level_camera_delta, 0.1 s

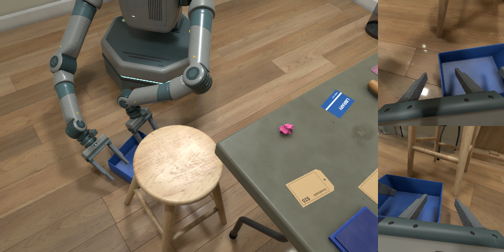R -241 1215 666, 71 53 -47, -55 0 -84, 90. L -105 1232 838, 42 87 -27, -55 0 -84, 91. Camera 1295, 5 79 61, 100 -6 0

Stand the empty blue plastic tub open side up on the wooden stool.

R500509500500500500500 L500507500500500500500
